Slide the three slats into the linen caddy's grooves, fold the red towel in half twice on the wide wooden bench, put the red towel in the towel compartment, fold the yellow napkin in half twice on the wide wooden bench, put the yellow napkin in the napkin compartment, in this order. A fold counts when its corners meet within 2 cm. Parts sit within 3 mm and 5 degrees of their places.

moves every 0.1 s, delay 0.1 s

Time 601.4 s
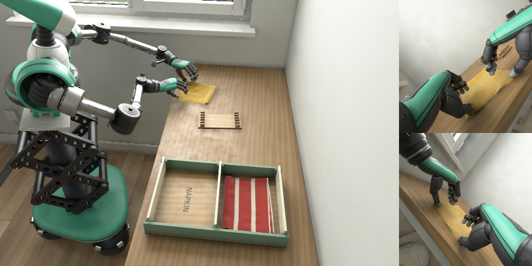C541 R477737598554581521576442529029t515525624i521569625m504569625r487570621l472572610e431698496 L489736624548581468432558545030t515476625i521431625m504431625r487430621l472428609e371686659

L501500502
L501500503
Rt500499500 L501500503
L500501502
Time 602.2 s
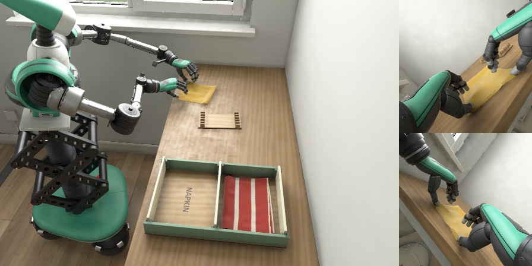C541 R477737598554581521576442529030t515524624i521569625m504569625r487570621l472572610e431698496 L489736626548581468432558545030t515476625i521431625m504431625r487430621l472428609e372687659

L500501502
Rt499500500 L500501501
hold
hold
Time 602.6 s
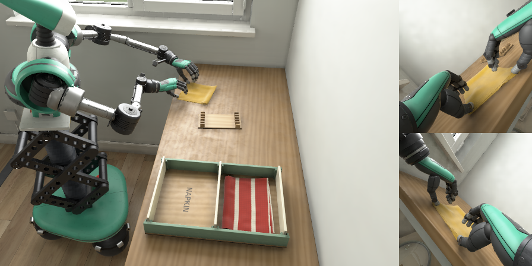C541 R477737598554581521576442529030t515524624i521569625m504569625r487570621l472572610e431698496 L489737627548581468432558545029t515475625i521431625m504431625r487430621l472428609e372687658

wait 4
Rt500499500
R500498500 L500499500t499501499
R500495500 L500497500
R500491500 L500493500
R500487499t500501500 L500490500
R503486499 L500487500t500500501
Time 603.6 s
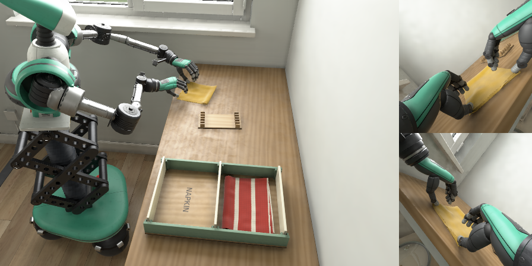C541 R477734598554581521576442529030t515524624i521569625m504569625r487570621l472572610e432697495 L490734627549581468432558545030t514476624i521431625m504431625r487430621l472428609e372686659

R507486498 L500486498
R511488498e505491498 L503488495
R514491498 L506490492
R514493498 L508493491
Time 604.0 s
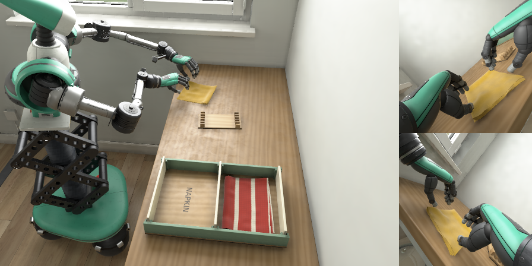C541 R481729597554581521576442529029t515525624i521569625m504569625r487570621l472572610e434694495 L490730626549581468432558545030t514476625i521431625m504431625r487430621l472428609e372683660

R513494498 L507494492
R509496499 L505495495
R505497500 L502497497
L501499498
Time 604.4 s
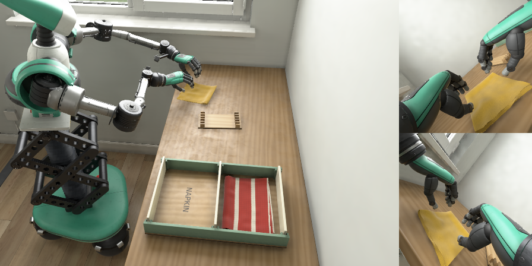C541 R486727597554581521576442529029t515525624i521569625m504569625r487570621l472572610e434693494 L493728623548581468432558545030t514476625i521431625m504431625r487430621l472428609e375682659

R500499500
hold
hold
R500501500 L500500500
R500502500 L501501500
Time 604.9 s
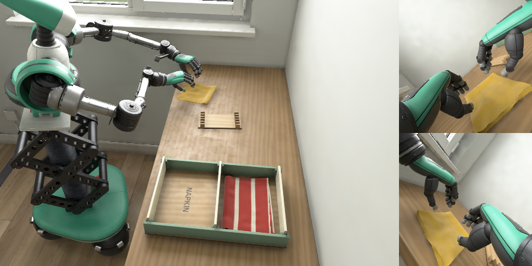C541 R486727597554581521576442529029t515525624i521569625m504569625r487570621l472572610e434693494 L493728622549581468432558545030t514476625i521431625m504431625r487430621l472428609e375682659

R500504501 L502503499
R501506501 L502506498
R502508502 L503507499
R502509502 L503508499
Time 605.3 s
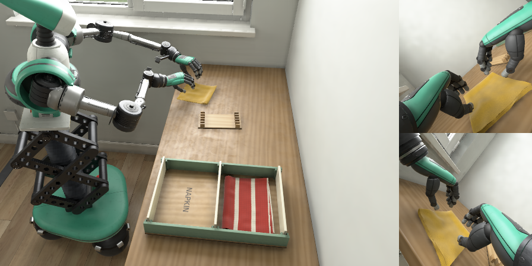C541 R486730598554581521576442529029t515525624i521569625m504569625r487570621l472572610e434694495 L495730622548581468432558545030t514476625i521431625m504431625r487430621l472428609e376684657

R501509502 L502508499
R500509501 L501509499
R500509500 L501509500
R500509500e500500502 L500509499
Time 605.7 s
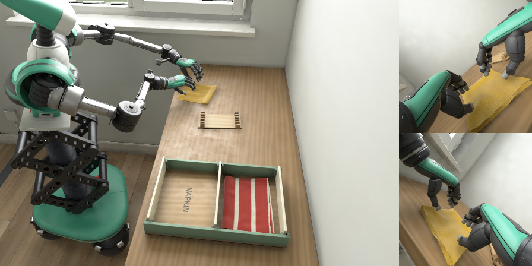C541 R487734598554581521576442529029t515525624i521569625m504569625r487570621l472572610e433696496 L495734622548581468432558545030t514476625i521431625m504431625r487430621l472428609e377686656

R500508500 L500508499
R500506500 L500507499
R500505500 L500505500
R500503500 L500502500
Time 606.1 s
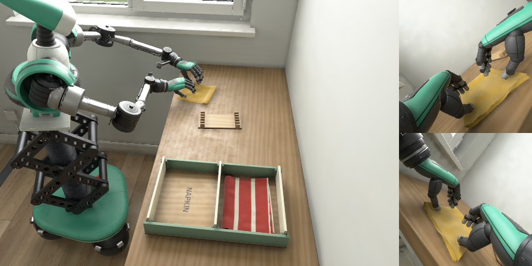C541 R487737598554581521576442529029t515525624i521569625m504569625r487570621l472572610e432696497 L495737621548581468432558545030t514476625i521431625m504431625r487430621l472428609e378688655

L500501500
hold
Rt500499500 L499500500t501500499
R499500500 L498500500
R498500500 L497500500
